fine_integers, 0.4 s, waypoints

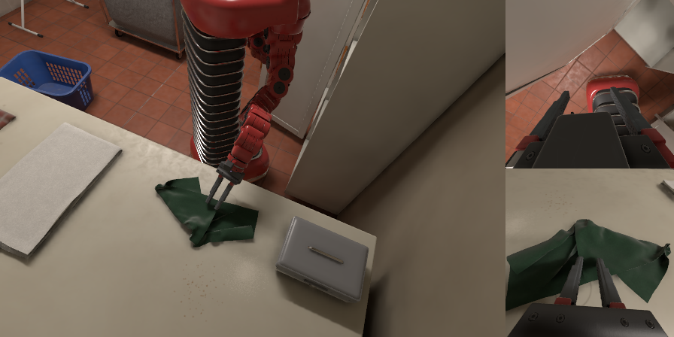R -341 -681 934, -63 -41 -66, -54 84 0, 26. L 407 169 697, 0 0 -100, 0 -100 0, 80. Camera -451 -1032 1750, 29 45 -84, 92 -38 12
-34133,-68093,93387,6556,-22215,2943,2580,40653,16888,69715,-31399,-2,27,8000

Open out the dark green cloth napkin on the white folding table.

-34822,-67552,92207,6521,-22405,2881,2362,40671,16881,69699,-31404,-1,32,8000
